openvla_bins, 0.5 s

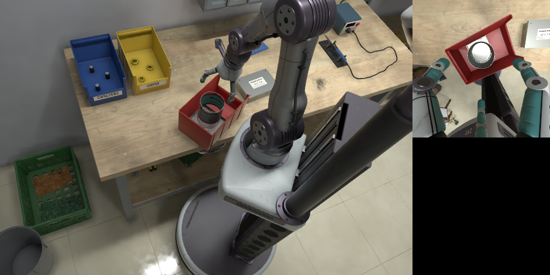R 49 -170 1027, -21 34 92, 97 16 17, 108, tips 0 -61 123, 52 30 123, -53 30 123. Camera 1052, 13 -50 -86

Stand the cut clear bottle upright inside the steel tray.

128 128 129 128 128 128 231 128 128 128 128 128 128 128 128 128
